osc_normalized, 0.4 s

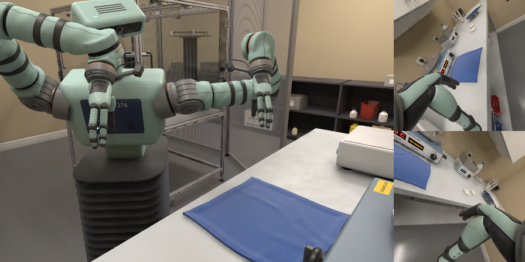R 466 62 1005, -2 0 -100, 100 0 -2, 81, tips 13 -10 103, 18 89 104, 3 90 105. L 350 421 1005, -1 0 -100, -100 0 1, 81, tips 13 10 103, 18 -89 104, 3 -90 105. Camera 1035 221 1181, -96 6 -29, 6 100 0

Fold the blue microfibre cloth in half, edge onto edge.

[-0.013, 0.001, -0.063, -0.001, -0.018, -0.001, -1.00, 0.000, 0.000, 0.000, 0.000, 0.000, 0.000, 0.000, 0.000, 0.000, -0.015, 0.002, -0.070, -0.004, -0.021, 0.001, -1.00, 0.000, 0.000, 0.000, 0.000, 0.000, 0.000, 0.000, 0.000, 0.000]
